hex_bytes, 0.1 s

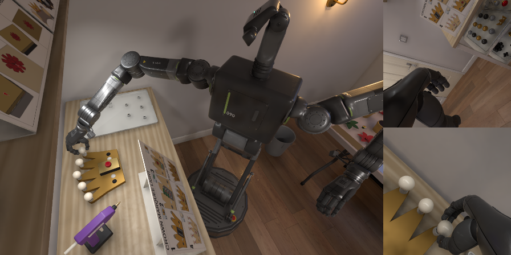R -510 833 550, 1 100 0, -88 1 -48, 30, tips 15 24 125, 24 68 125, 7 69 126, -10 40 66, -21 39 59. L 565 734 258, 4 89 -45, 94 11 32, 60, tips 15 -9 124, 21 -84 125, 4 -84 125, -12 -85 122, -27 -84 111. Base. Camera 896, 4 75 66, 100 -5 0

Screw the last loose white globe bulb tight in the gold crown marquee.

7FE7FB7FE8028069B7DED80483E7EB7FC7DB7F27FA7E47F48008007F38068007F28008008008008008005FE800800800800800800800800800800800800800800800800800800
